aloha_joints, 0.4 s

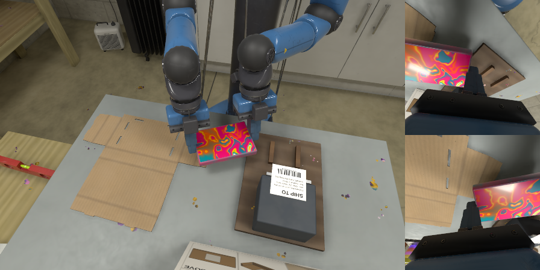R joints -29 11 93 1 -89 -8, 498 20 848, 22 14 -97, -60 80 -2, 0. L joints -20 -10 116 -14 -99 55, 395 155 846, 19 18 -97, -61 79 3, 0. Torso joints 708. Base. Camera 797 204 1385, -52 -26 -81, -41 91 -3
[-0.355, -0.169, 2.024, -0.240, -1.731, 0.960, 0.00, -0.506, 0.188, 1.627, 0.015, -1.552, -0.140, 0.00, 0.708, 0.000, 0.000, 0.000]

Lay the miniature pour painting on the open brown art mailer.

[-0.355, -0.161, 2.024, -0.225, -1.719, 0.961, 0.00, -0.509, 0.185, 1.628, 0.036, -1.551, -0.140, 0.00, 0.708, 0.005, 0.001, -0.047]
